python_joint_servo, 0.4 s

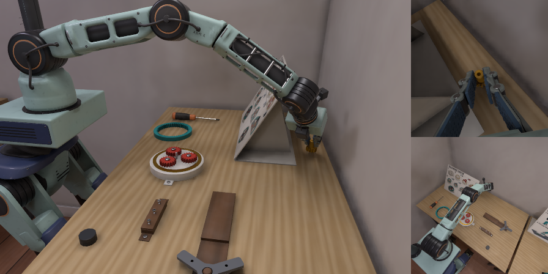R joints -5 73 -8 51 65 54 76, 768 201 59, 27 65 -71, 92 -38 0, 17. Torso joints 354. Base. Camera 600 -701 466, -17 89 -42, 98 19 -1
arm.servo_j([-0.087, 1.272, -0.138, 0.896, 1.133, 0.936, 1.330])
arm.gripper.move(0.017)
torso.move(0.354)
base.move(0.000, 0.000, 0.000)

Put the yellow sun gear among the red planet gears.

arm.servo_j([-0.031, 1.252, -0.182, 0.911, 1.151, 1.012, 1.286])
arm.gripper.move(0.011)
torso.move(0.358)
